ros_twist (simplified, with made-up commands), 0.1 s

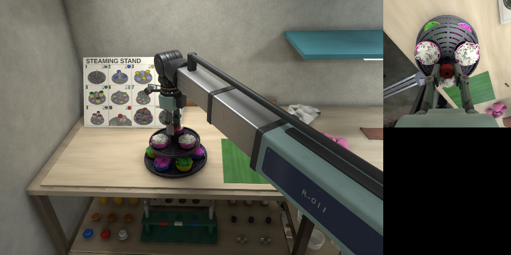R 657 -422 944, 0 0 -100, -9 -100 0, 30. Base. Camera 272 268 1456, 35 -76 -55, -91 -40 -3

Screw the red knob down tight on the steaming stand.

twist: {linear: {x: 0.000, y: 0.000, z: 0.000}, angular: {x: 0.00, y: 0.00, z: -0.10}}
gripper: {position: 0.014}
cmd_vel: {linear: {x: 0.000, y: 0.000}, angular: {z: 0.00}}
